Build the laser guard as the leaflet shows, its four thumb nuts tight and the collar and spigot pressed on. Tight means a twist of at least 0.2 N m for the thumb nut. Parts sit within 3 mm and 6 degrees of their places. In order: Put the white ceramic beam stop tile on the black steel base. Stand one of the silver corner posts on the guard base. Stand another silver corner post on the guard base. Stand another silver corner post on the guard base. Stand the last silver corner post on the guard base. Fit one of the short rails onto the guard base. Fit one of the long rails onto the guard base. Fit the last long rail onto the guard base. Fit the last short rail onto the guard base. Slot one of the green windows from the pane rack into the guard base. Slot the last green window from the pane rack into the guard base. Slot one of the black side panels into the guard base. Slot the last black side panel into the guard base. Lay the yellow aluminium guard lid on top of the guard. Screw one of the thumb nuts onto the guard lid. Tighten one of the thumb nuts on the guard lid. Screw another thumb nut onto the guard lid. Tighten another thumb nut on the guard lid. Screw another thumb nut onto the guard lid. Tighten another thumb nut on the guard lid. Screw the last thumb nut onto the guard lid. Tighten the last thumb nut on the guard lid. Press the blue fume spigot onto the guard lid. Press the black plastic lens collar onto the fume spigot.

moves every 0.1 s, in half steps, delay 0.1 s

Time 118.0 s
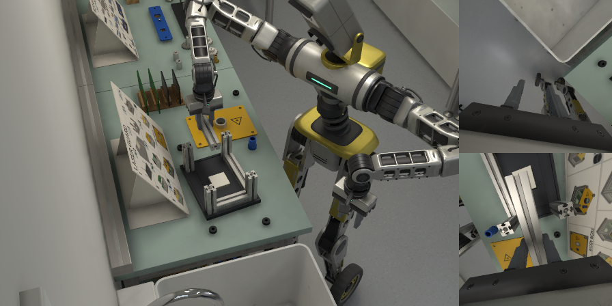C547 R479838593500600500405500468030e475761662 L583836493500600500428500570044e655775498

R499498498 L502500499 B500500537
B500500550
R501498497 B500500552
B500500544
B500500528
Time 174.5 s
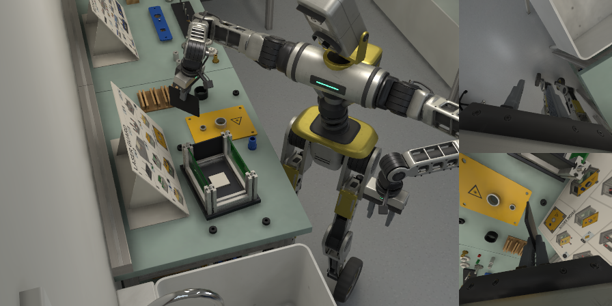C547 R462824614478597513448500415004e478795677 L604837494500600500417500556044e674775511

R515484457498486501500
R506492478498494501500
hold
R500500500
hold
B500500501
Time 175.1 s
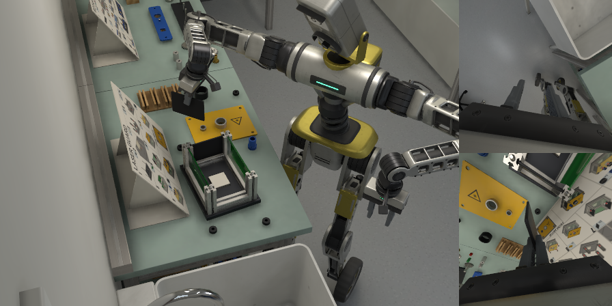C547 R465822606477597511456499410004e472789669 L604836494500600500417500556044e674775511

B500500511
B500500528
R501500497 L502500499 B500500542
B500500544
B500500533
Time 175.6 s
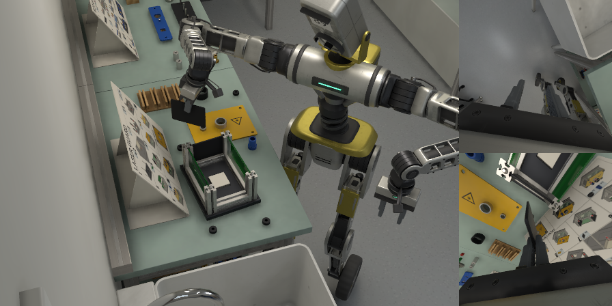C547 R466822595476597509464499407004e469789660 L614836496500600500412500548044e681775518

B500500515
R499500503
L498500501
hold
hold
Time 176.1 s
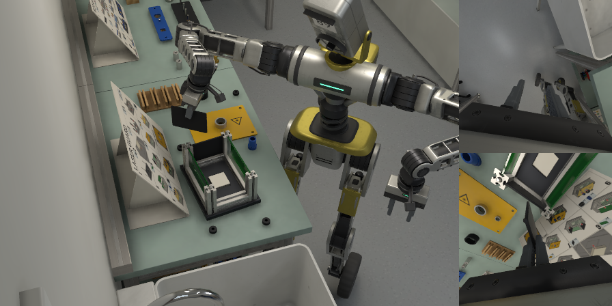C547 R467822590476597508467499405004e466789653 L619836497500600500410500544044e686775523

R501500497
R508498488500496500500
R516498476500490500500
R531494453500482500500
R543492435500474500500e484452438
R552492421500470500500e485432424
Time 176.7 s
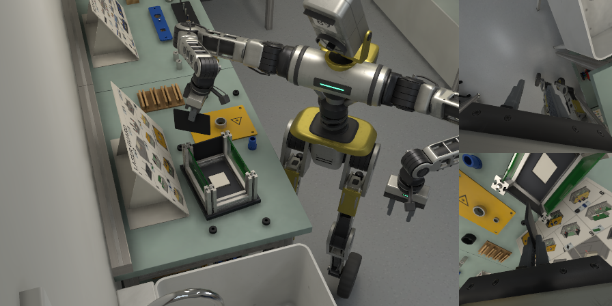C547 R471821584475597506474499403004e464786648 L619836497500600500410500544044e686775523

R555490416500468500500e495414418
R558490414499466498500e505414416
R556488415499466498500e511428414
R558490414499466498500e516440412
R558494414499466498500e527440412
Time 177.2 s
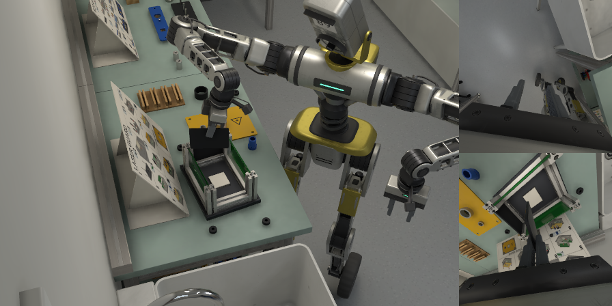C547 R485819562475597499504500400004e463766626 L619836497500600500410500544044e686775523

R557498417500466500500
R553506423500468500500
R541526441499472498500
R525542460497476499500
R512544480497486499500
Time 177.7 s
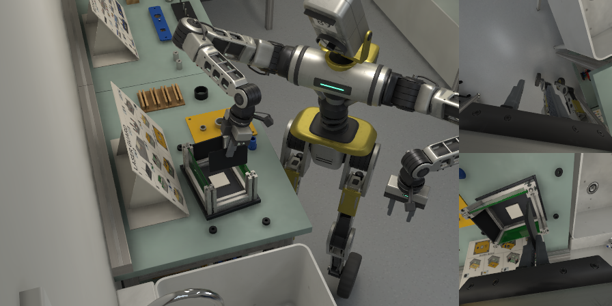C547 R499820542476597493532501405004e470755604 L619837497500600500410500544044e686775523

R504534494499492498500
R502518499
R500506500
hold
hold
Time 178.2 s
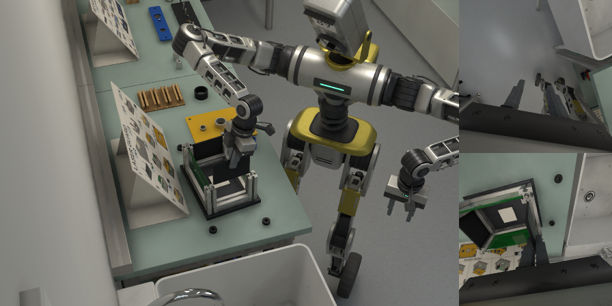C547 R500828540478597490539500408004e470758601 L619836497500600500410500544044e686775523

R500508500
R500518500
R500528500501500502500
R500534500e496516489
R500552500e497518486
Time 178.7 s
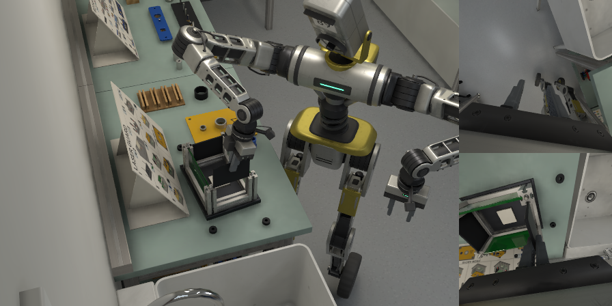C547 R500832540477597491539501408004e470759599 L619836497500600500410500544044e686775523

R500570500e504510479
R500576500e505512474
R500570500
R500552500
R500530500
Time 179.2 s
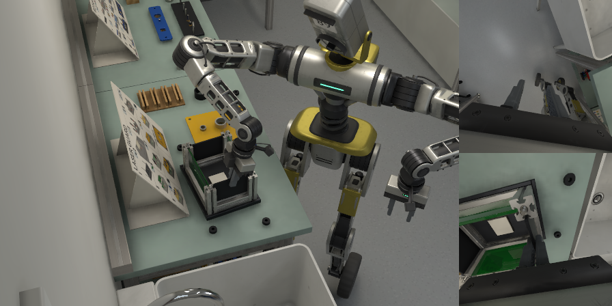C547 R500850540477597491539501408004e470763593 L619836497500600500410500544044e686775523

R500512500
hold
hold
R500502500500500500516
hold
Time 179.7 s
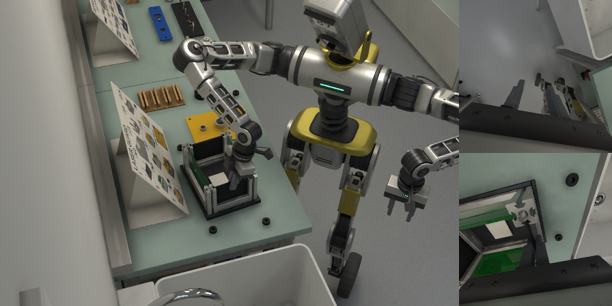C547 R500852540477597491539500408005e470765592 L619837497500600500410500544044e686775523

R500500500
hold
R500496500
R500486500
R500472500
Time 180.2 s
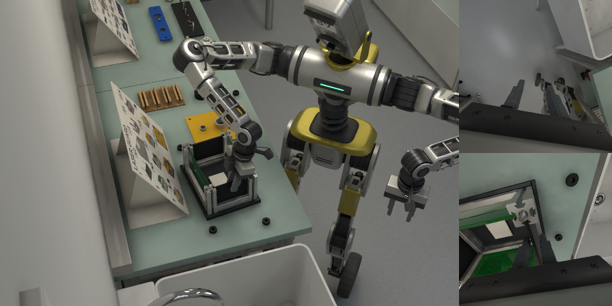C547 R500852540477597491539501408020e470765592 L619837497500600500410500544044e686775523

R500448500499498498500
R500428500501494497500
R499416503503486492500e492478544
R493416505506478489500e488488550
R483430511507474486500
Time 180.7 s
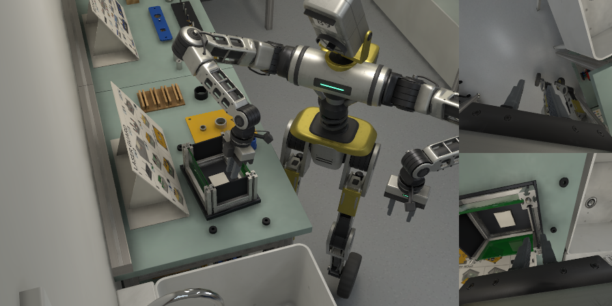C547 R500835540482598490546500411020e470759599 L619836497500600500410500544044e686775523

R472450516508476488500
R454476525508478488500e485506553
R438494533509476490500e483512561
R431502536511474489500
R434502535511476489500
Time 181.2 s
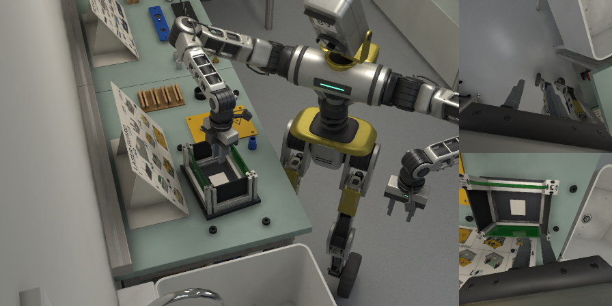C547 R489826546494600495565500424020e466760614 L619836497500600500410500544044e686775523

R450502526508482493500
R468502517505488496500
R486500508
hold
R500500500
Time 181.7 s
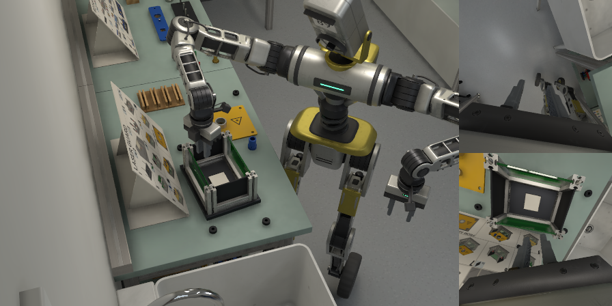C547 R479826551500600500573500432020e463765622 L619837497500600500410500544044e686775523

hold
R500500500500498500500
B500500496
B500500488
B500500479
R498500501 B500500471
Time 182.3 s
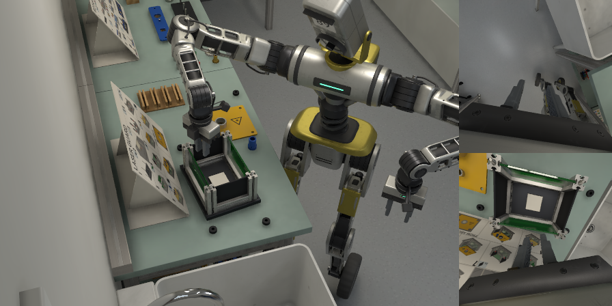C547 R478826554500600500572500431020e464765624 L617837496500600500411500546044e685775522

R499500503 L498500501 B500500463
B500500456
R499500503500502500500 B500500449
B500500442
L497500499 B500500436
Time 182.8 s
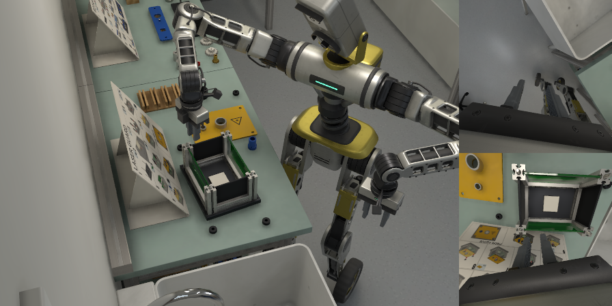C547 R470826573500600500560500420020e467765642 L598837493500600500420500560044e671775509

B500500431
B500500426
B500500422
B500500420
B500500418
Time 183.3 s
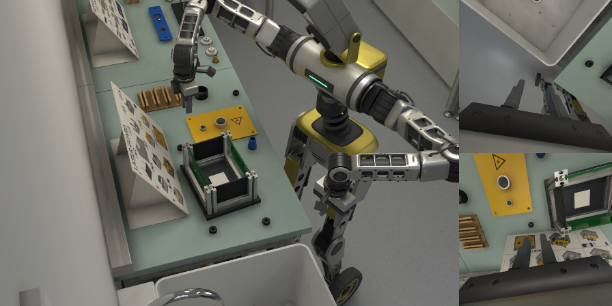C547 R465826606500600500536500407020e479765673 L566837495500600500439500579044e641775491

B500500417
B500500416
B500500416
B500500418
B500500421
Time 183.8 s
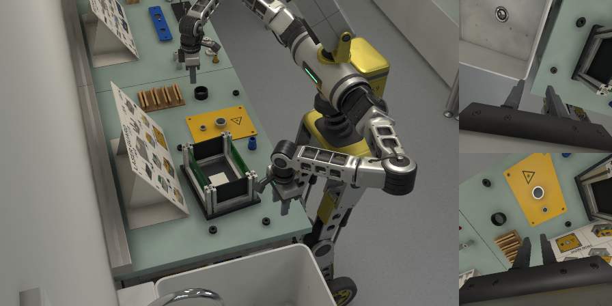C547 R469826645500600500506500400020e504765704 L532837508500600500466500594044e602775481

B500500424
B500500428
B500500433
B500500438
B500500444
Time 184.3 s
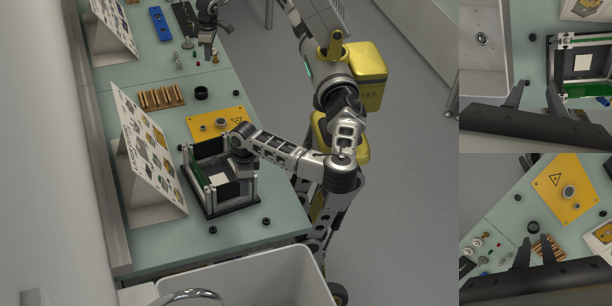C547 R483826676500600500479500402020e533765724 L507837527500600500492500600044e566775482

L502500499 B500500451
B500500458
R499500498 B500500466
B500500474
L499500498 B500500483
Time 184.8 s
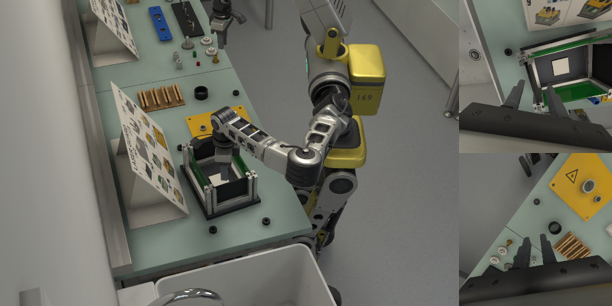C547 R495826692500600500463500407020e554765732 L495837541500600500508500600044e545775488

R499500498 L501500497 B500500491
hold
hold
hold
hold
L500500515500498500500
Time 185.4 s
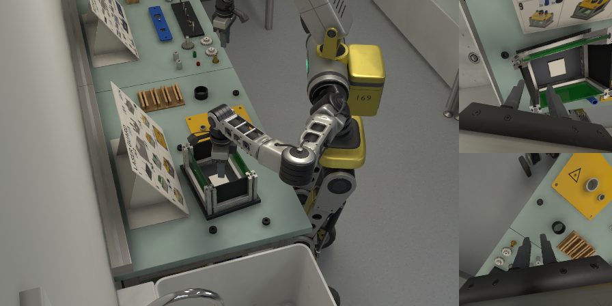C547 R497826694500600500461500408020e557765733 L493837543500600500511500599044e541775490

L499500535500496500503
L498498565500494500500
L499498589500490500503
L499498604500488500500e427458566
L498498608500488500500
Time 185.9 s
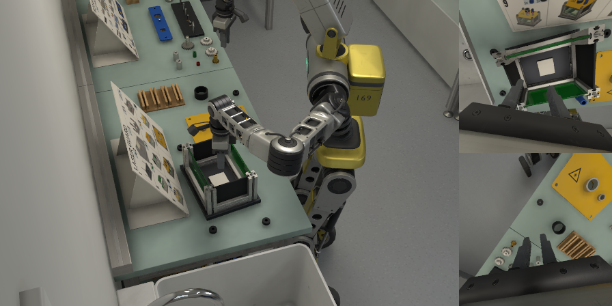C547 R497826694500600500461500408020e557765733 L493836556500600500506500600048e532770496

L499496610500488500500
L499496610502488499504
L497498611503488501500
L497498611501488502500e449478598
L499498610500488500500e457480603
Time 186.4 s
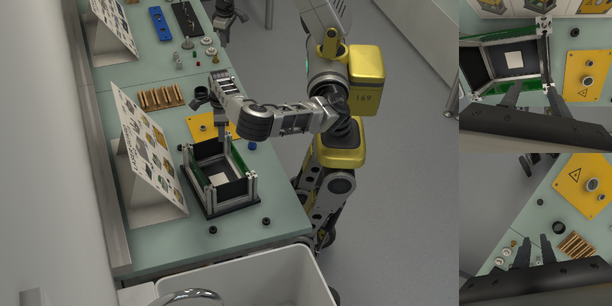C547 R497826694500600500461500408020e557765733 L493836585500600500495500600052e513762519

L499498610502488499504
L497498611503490501500
L497502611501488502500
L499516606500488500500
L499536600500488500504
